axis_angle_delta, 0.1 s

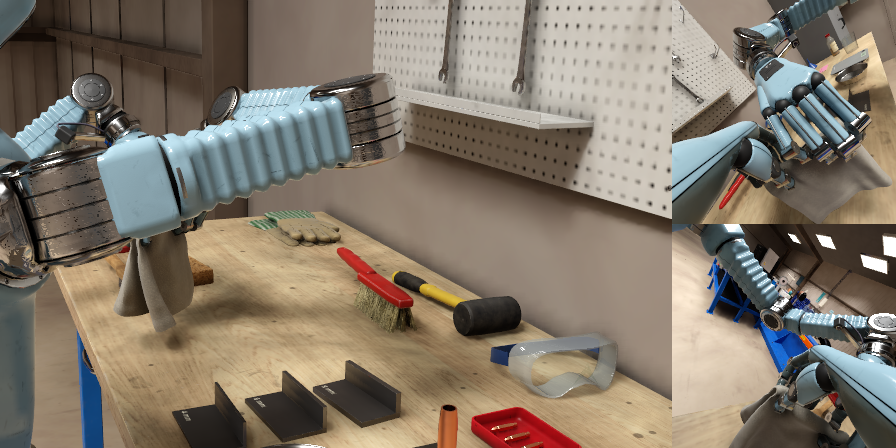R 461 15 175, 0 0 -100, 0 100 0, 4, tips 15 79 126, 24 99 127, 6 100 127, -11 95 123, -28 97 106. L 560 12 172, -1 1 -100, 0 100 1, 4, tips 16 -77 127, 25 -97 127, 7 -98 128, -11 -90 122, -27 -93 106. Camera -568 -682 498, 91 34 -24, 36 -93 2

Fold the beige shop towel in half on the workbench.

right position: 0.0 -0.1 0.0; rotation: -0.53 -0.05 0.85 0.1; gripper: 0.0; thumb: 0.3 1.9 -0.7; index: -0.1 -1.0 -0.2; middle: 0.0 -0.7 -0.1; ring: 0.0 -0.1 0.0; little: 0.0 0.0 0.0
left position: 0.0 0.1 0.1; rotation: 0.62 0.06 0.78 0.1; gripper: 0.0; thumb: 0.2 -2.0 -0.8; index: -0.2 1.3 -0.4; middle: -0.1 0.9 -0.3; ring: 0.0 0.0 0.0; little: 0.0 0.0 0.0
